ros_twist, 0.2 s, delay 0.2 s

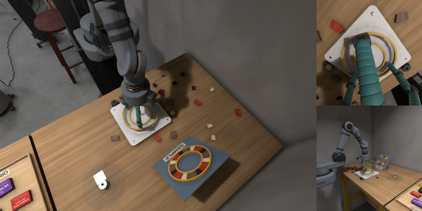R 507 -46 36, 8 -4 -100, 0 -100 4, 126. Base. Camera 785 -159 681, -37 28 -89, 57 82 2

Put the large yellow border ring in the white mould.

twist: {linear: {x: -0.002, y: 0.001, z: -0.012}, angular: {x: 0.00, y: 0.00, z: 0.00}}
gripper: {position: 0.126}
cmd_vel: {linear: {x: 0.000, y: 0.000}, angular: {z: 0.00}}
